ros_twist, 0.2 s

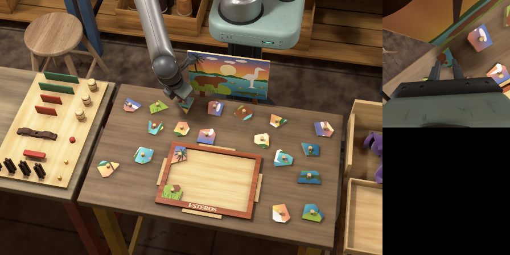R 409 -130 41, -24 13 -96, 50 87 -1, 28. Base. Camera 1502 222 1480, -55 -17 -81, -22 97 -5

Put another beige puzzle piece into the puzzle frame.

twist: {linear: {x: -0.005, y: 0.000, z: -0.041}, angular: {x: 0.00, y: 0.00, z: 0.00}}
gripper: {position: 0.028}
cmd_vel: {linear: {x: 0.000, y: 0.000}, angular: {z: 0.00}}
